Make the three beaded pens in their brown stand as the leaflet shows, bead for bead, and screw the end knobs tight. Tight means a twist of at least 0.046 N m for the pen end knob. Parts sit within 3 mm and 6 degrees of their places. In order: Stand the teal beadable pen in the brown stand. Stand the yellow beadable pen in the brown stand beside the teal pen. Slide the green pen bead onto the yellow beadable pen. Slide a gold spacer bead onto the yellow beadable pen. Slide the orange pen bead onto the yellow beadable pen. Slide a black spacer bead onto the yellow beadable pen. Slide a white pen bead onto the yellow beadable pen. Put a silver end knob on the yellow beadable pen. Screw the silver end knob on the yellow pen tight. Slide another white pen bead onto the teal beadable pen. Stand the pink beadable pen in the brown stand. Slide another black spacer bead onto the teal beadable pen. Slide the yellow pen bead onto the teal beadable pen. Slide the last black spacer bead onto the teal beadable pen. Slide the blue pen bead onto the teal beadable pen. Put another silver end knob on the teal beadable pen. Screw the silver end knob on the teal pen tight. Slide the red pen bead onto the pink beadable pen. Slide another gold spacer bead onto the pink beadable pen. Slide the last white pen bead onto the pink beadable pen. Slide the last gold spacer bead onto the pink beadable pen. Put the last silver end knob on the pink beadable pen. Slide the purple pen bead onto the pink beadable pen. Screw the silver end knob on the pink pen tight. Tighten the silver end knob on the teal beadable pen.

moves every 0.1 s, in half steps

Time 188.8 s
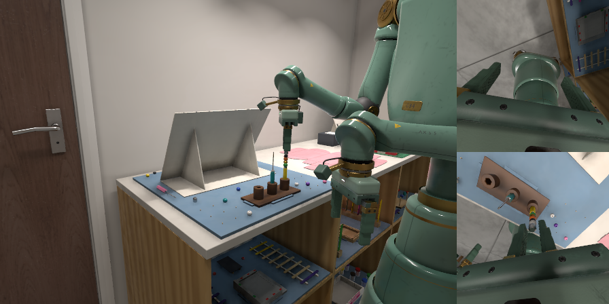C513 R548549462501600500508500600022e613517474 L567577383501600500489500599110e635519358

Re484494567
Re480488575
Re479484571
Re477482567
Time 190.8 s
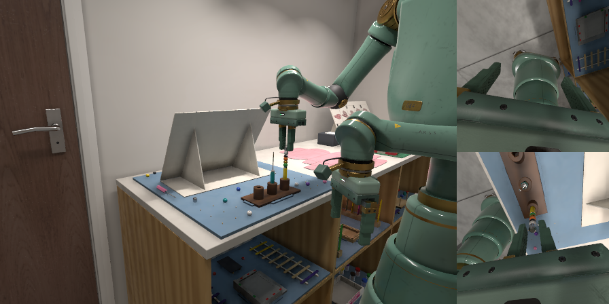C513 R546549462501600501436500576022e601506506 L567577384501600500489501599110e635519358

R502498499500438500500
R502498499500438500500
R500500500500438500500
R500500500500438500500
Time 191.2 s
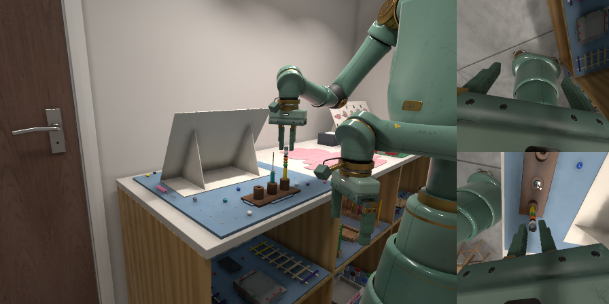C513 R546549461500600502408500539022e601506506 L567577384501600500489501599110e635519358

R500500500500438500500
R500498500500438500500
R500498500500438500500
R500500500499440498500
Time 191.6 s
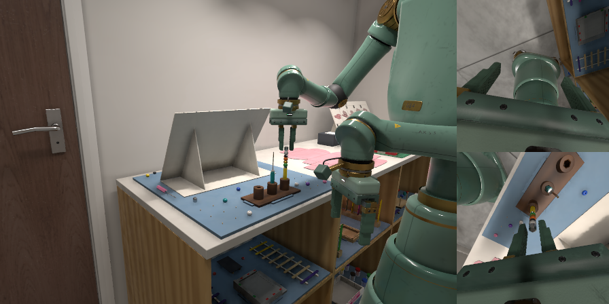C513 R545549461500600502400500499022e600505506 L567577384501600500489501599110e635519358

R500500500499440498500
R500500500500438500500
R502498499500454500500
R502498499500480500500
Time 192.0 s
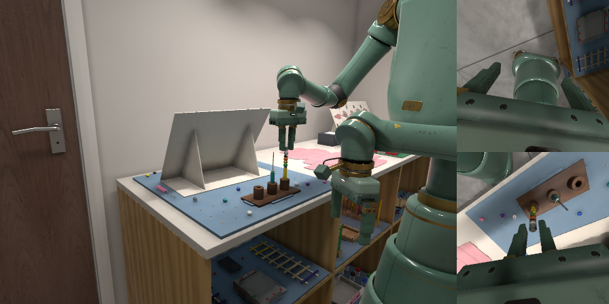C513 R545549460500600501409500458022e600505506 L567577384501600500489501599110e635519358

hold
R500500500
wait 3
R500500500500500500497
R500500500500500500497
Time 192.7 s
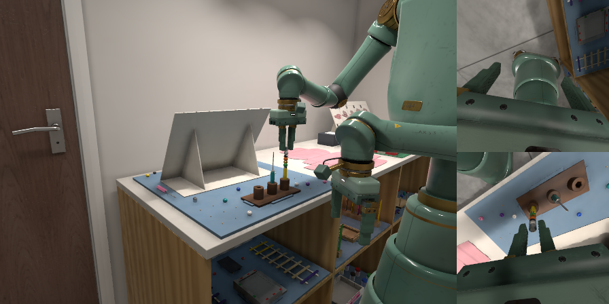C513 R545549460500600501410500457019e600505506 L567577384501600500489501599110e635519358

R500498500500500500497
hold
R503500501500500500497
hold
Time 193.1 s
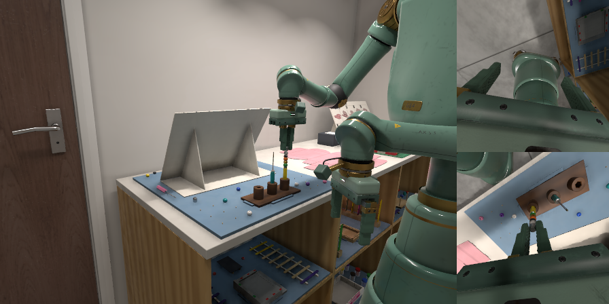C513 R545549460500600501410500457013e600505506 L567577384501600500489501599110e635519358

R500500500500500500497
hold
R500498500500500500497
hold
hold
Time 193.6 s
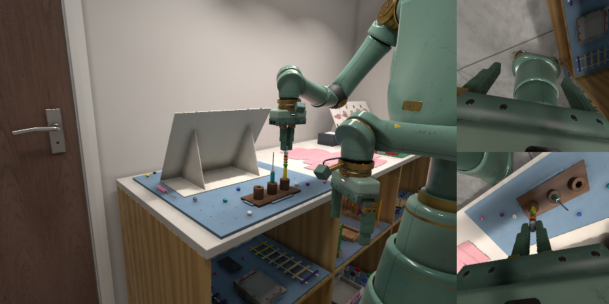C513 R545549460500600501409500457012e600505506 L567577384501600500489501599110e635519358

hold
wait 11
R500500500500508500500
R500500500500536500500
R502500499500564500500
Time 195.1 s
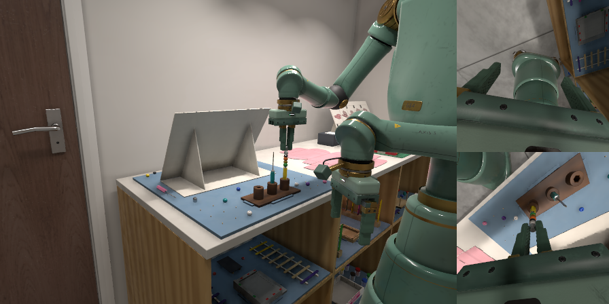C513 R545549461500600501403500474012e601506505 L567577384501600500489501599110e635519358

R502500499501578502500
R502500499501580502500
R502498499500580500500
R500498500500580500500
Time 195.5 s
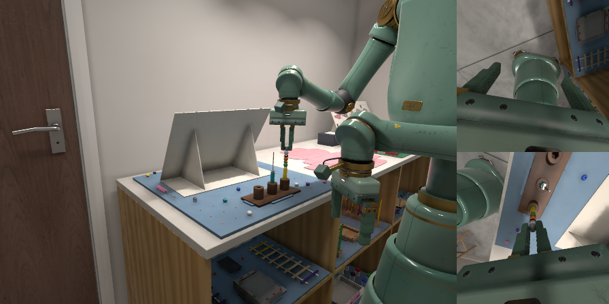C513 R546549461501600501406500534012e605510499 L567577384501600500489501599110e635519358

R500500500500580500500
R502500499500578500500
R501500497500578500500
R499500498502578499500
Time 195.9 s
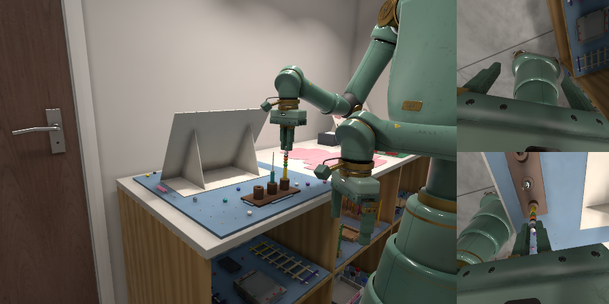C513 R546549462501600500441501580012e608513492 L567577384501600500489501599110e635519358

R500500500502578499500
R500500500500580500500
R502500499501580502500
R502500499503580501500
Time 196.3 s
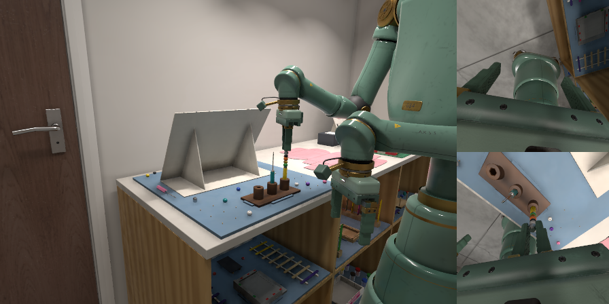C513 R547549462501600500489500599012e611516484 L567577384501600500489501599110e635519358

R499498498502580499500
R499498498500578500500
R500500500500578500500
R502500499500570500500
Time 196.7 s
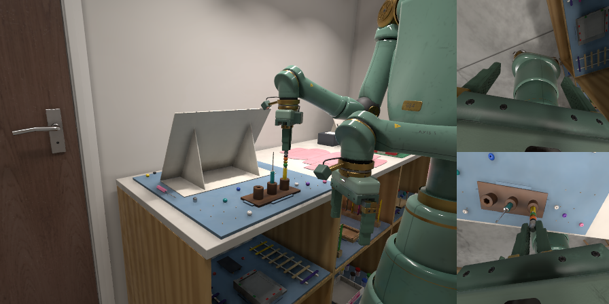C513 R548549461501600499552500585012e614517473 L567577384501600500489501599110e635519358

R502500499502544499500
hold
hold
R501500502500500500509
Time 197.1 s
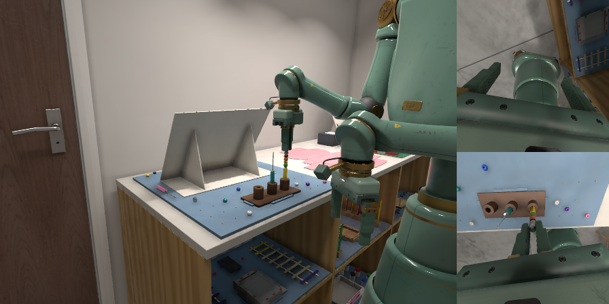C513 R548549461501600499563500578012e614517470 L567577384501600500489501599110e635519358

hold
hold
hold
hold
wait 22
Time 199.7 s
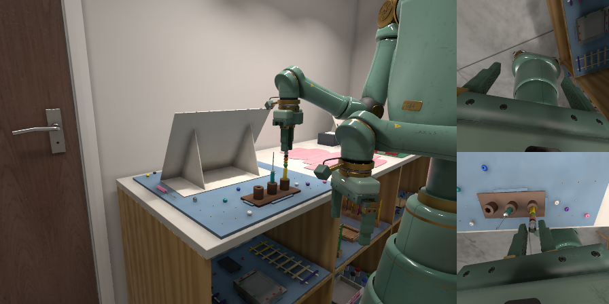C513 R548549461501600499563500578021e615517470 L567577384501600500489501599110e635519358

Re497500522
Re489500559
Re483496578
Re479492579
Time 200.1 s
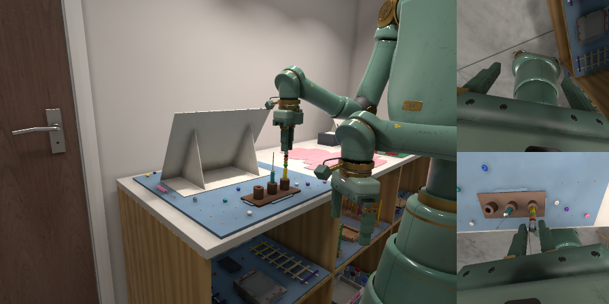C513 R548549461501600500563499578021e612516479 L567577384501600500489500599110e635519358

Re478486576
Re478482569
Re476478564
Re475474562
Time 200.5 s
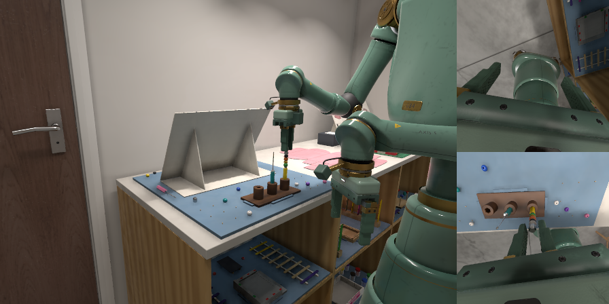C513 R548549461501600500563499578021e607513494 L567577384501600500489500599110e635519358

Re472472559
Re477476544
hold
hold
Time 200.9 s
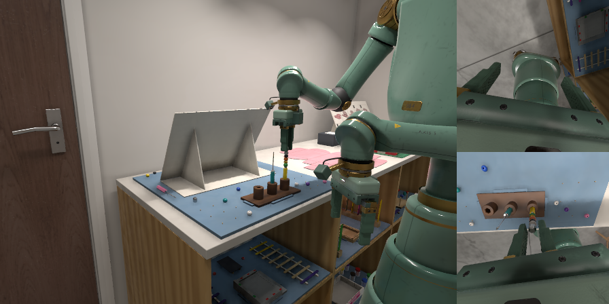C513 R548549461501600500563499578021e603508503 L567577384501600500489501599110e635519358

hold
R500500500500488500500
R500500500500464500500
R500498500500446500500
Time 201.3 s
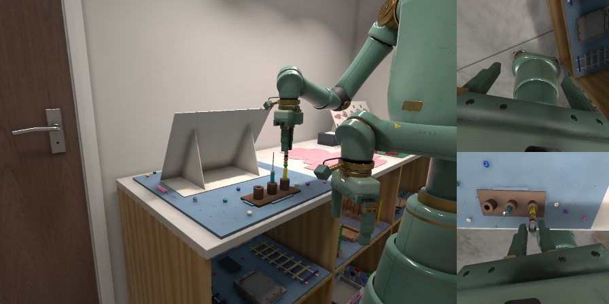C513 R548549461502600500554499584021e603507504 L567577384501600500489501599110e635519358

R500498500500438500500
R500498500500436500500
R502500499500438500500
R500500500498438501500
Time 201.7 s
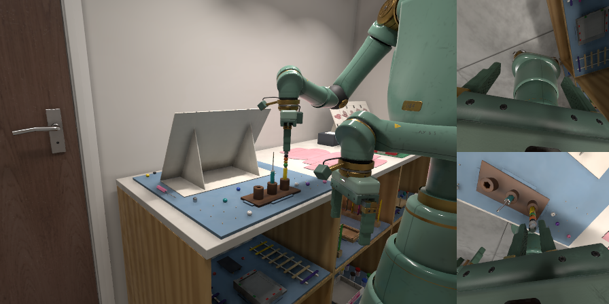C513 R548549462502600501510499600021e601506506 L567577384501600500489501599110e635519358

R500500500498438501500
R500500500500438500500
R500498500500450500500
R500498500500474500500
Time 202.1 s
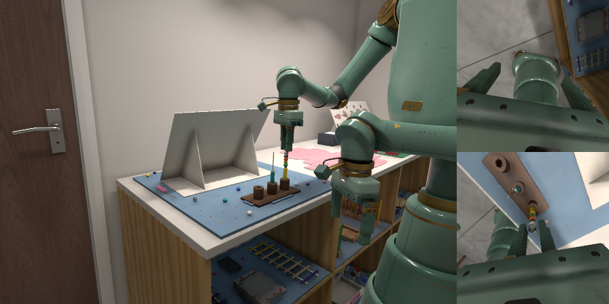C513 R547549462501600501467500594021e601506506 L567577384501600500489501599110e635519358

R502500499
hold
hold
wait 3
R500498500500500500497
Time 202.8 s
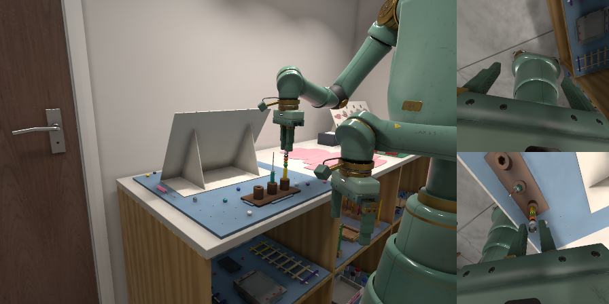C513 R547549462501600501464500593021e601506506 L567577384501600500489501599110e635519358

R500498500500500500497
R500500500500500500497
R502500499500500500497
R502500499500500500497
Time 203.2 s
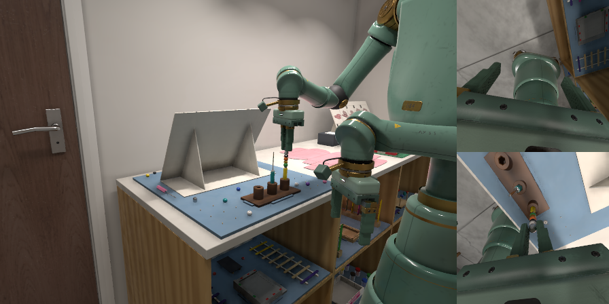C513 R547549462501600501464500593014e601506506 L567577384501600500489501599110e635519358

R500500500500500500497
R500498500500500500497
hold
R500500500500500500497
R500500500500500500497
R500500500500500500497
hold
R500498500500500500497
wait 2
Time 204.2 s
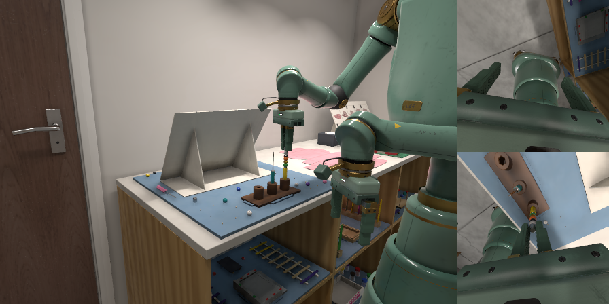C513 R547549462502600501464500593013e601506505 L567577384501600500489501599110e635519358

hold
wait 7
R502500499500512500500
R502500499500536500500
R500500500500554500500
